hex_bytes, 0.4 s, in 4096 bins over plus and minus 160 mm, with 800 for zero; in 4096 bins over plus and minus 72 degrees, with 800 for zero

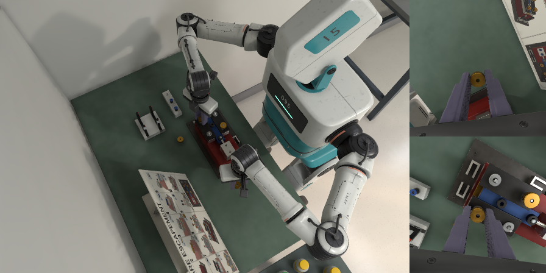R -28 1169 624, 0 100 0, 74 0 -67, 24. L 100 1141 345, 0 100 0, -99 0 -15, 25. Base. Camera 2118, -1 91 42, 100 1 0

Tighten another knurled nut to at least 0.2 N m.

7FE7FB801802803CDEFF5800800800800800800FFF800800800
